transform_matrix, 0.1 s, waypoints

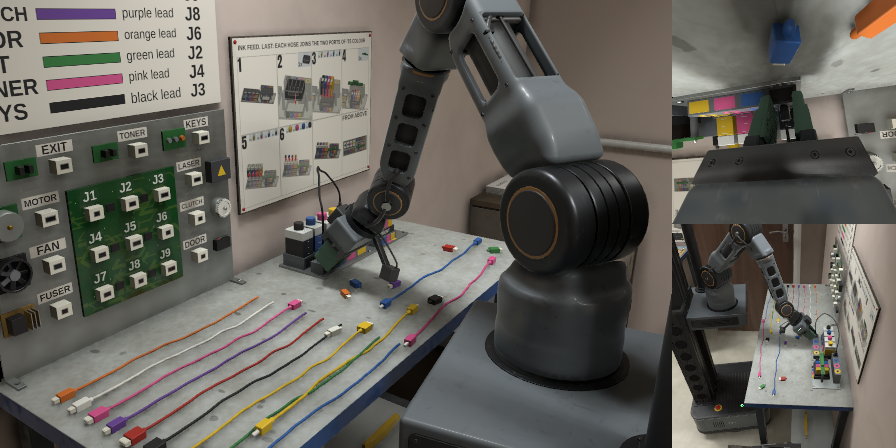R 477 -255 888, 65 -12 -75, 17 99 -1, 22. Base. Camera 4 690 1301, 42 -85 -32, -90 -44 0
matrix: -0.743 0.172 0.646 0.477 0.126 0.985 -0.117 -0.255 -0.657 -0.006 -0.754 0.888; gripper: 0.022
base: 0.000 0.000 0.000

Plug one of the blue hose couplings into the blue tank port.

matrix: -0.748 0.169 0.642 0.460 0.126 0.986 -0.112 -0.253 -0.652 -0.003 -0.758 0.912
